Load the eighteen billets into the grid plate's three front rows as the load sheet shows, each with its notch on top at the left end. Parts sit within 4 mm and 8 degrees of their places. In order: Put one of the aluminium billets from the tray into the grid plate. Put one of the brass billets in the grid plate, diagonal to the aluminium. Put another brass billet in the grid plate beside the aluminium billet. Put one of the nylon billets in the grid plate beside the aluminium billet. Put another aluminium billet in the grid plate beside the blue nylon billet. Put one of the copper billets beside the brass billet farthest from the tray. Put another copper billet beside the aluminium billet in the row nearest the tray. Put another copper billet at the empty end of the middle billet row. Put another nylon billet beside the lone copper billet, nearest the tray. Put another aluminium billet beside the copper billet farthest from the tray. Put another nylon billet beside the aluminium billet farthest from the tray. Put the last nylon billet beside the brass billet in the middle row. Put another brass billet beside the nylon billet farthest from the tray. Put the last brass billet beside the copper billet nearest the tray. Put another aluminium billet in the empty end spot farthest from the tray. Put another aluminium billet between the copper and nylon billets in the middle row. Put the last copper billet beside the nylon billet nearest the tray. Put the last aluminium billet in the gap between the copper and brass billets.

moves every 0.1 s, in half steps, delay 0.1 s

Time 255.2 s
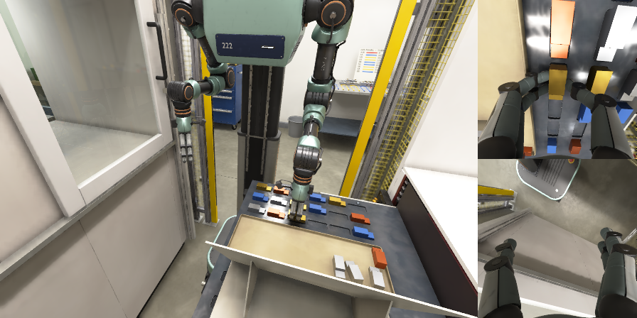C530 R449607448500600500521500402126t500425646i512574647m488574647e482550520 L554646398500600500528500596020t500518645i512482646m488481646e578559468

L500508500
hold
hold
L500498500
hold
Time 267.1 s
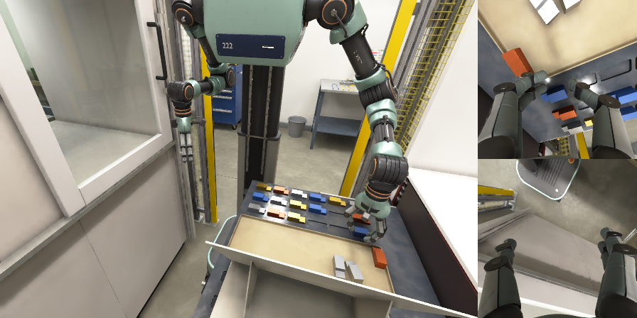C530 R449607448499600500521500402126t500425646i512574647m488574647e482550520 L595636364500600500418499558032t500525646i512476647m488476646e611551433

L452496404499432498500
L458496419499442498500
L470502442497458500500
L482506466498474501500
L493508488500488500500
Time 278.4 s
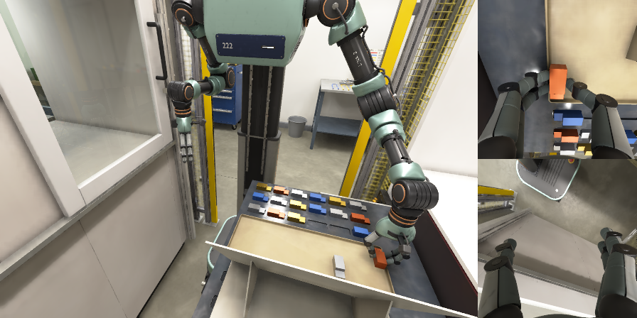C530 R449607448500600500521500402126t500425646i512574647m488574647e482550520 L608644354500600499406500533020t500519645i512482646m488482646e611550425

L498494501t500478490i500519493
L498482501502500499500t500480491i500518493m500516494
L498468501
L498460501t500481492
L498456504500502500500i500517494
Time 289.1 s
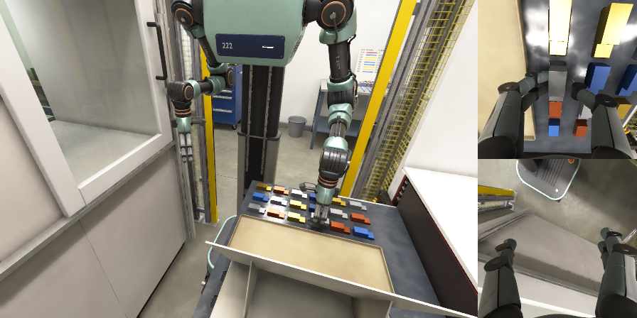C530 R449607448500600500521500402126t500425646i512574647m488574647e482550520 L573644392500600500530500595020t500518644i512482646m488482646e599556461

hold
hold
L496502501
L493508500
L493510500
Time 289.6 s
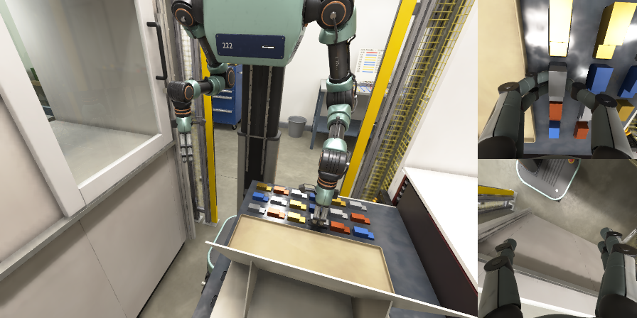C530 R449607448500600500521500402126t500425646i512574647m488574647e482550520 L572645392500600500530500595020t500518644i512482646m488482646e598557461

L498512501
L500510500
L500510500
hold
hold
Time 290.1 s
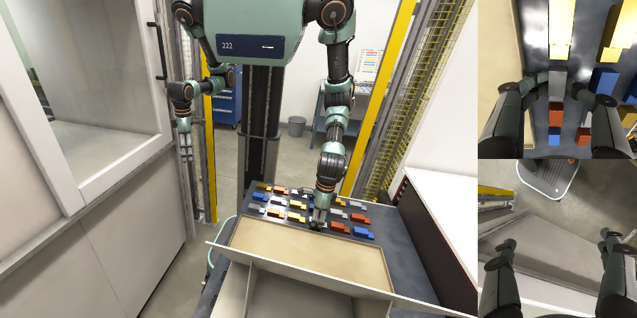C530 R449607448500600500521500402126t500425646i512574647m488574647e482550520 L572648392500600500530500595020t500518644i512482646m488482646e596557460

hold
L498502501t500483493i500514495m500514495
Lt500494499i500505499m500505499
L500500500t500501500i500499500m500499500
L500496500t500502500i500498500m500498500
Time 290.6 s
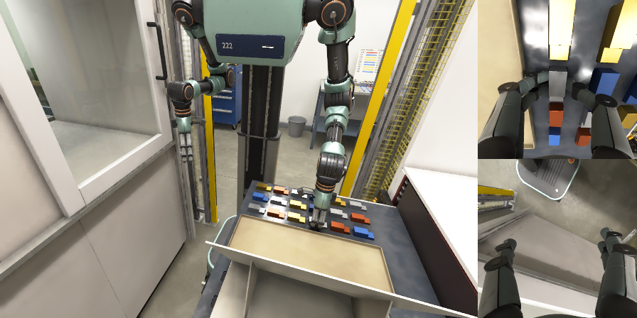C530 R449607448500600500521500402126t500425646i512574647m488574647e482550520 L571648392500600500530500595022t500520645i512481646m488481646e596557460

L500486500t500503499i500497500m500496500
L500472500t500503500i500496500m500496500
L498460501t500513500i500488500m500488500
L498454504t500520500i500480500m500481500
L496450508t500519500i500481500m500481500
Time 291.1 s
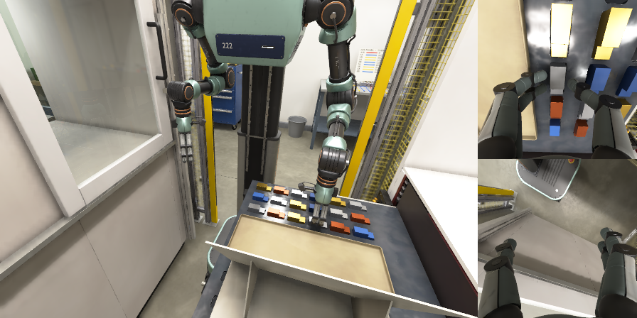C530 R449607448500600500521500402126t500425646i512574647m488574647e482550520 L571640392500600500530500595045t500532645i512470647m488470646e600556462

L493446515t500512500
L488426531
L482404543
L480412547
L480434544
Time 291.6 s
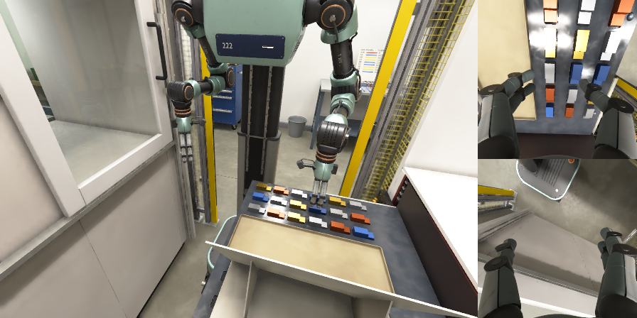C530 R449607448500600500521500402126t500425646i512574647m488574647e482550520 L568619401500600500530500595069t500544645i512457646m488457646e605550470

L486464532
L491484519
L496496508
hold
hold
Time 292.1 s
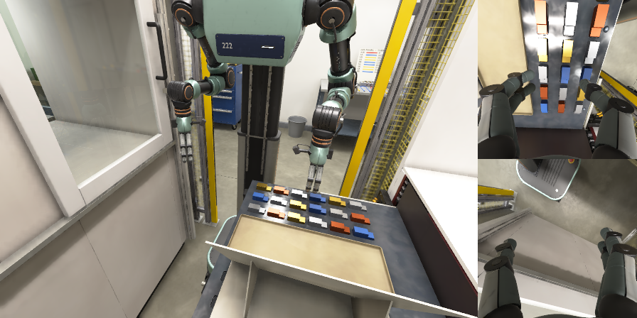C530 R449607448500600500521500402126t500425646i512574647m488574647e482550520 L566614406500600500530500595069t500544645i512457646m488457646e603548475

hold
hold
hold
hold
hold
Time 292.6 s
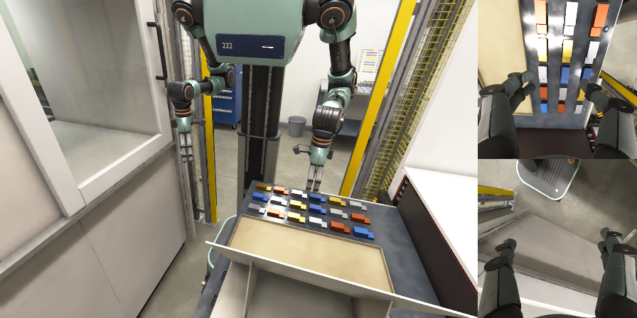C530 R449607448500600500521500402126t500425646i512574647m488574647e482550520 L566614406500600500530500595069t500544645i512457646m488457646e603548475

hold
hold
hold
hold
hold
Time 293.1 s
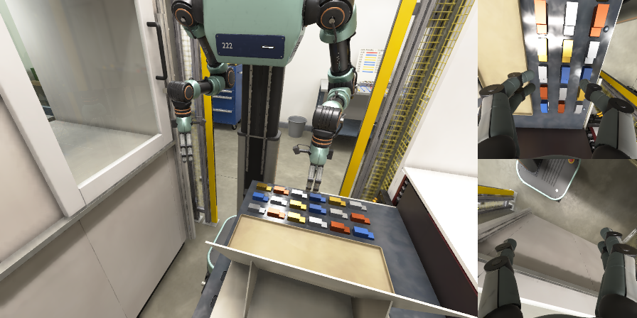C530 R449607448500600500521500402126t500425646i512574647m488574647e482550520 L566614406500600500530500595069t500544645i512457646m488457646e603548475

done
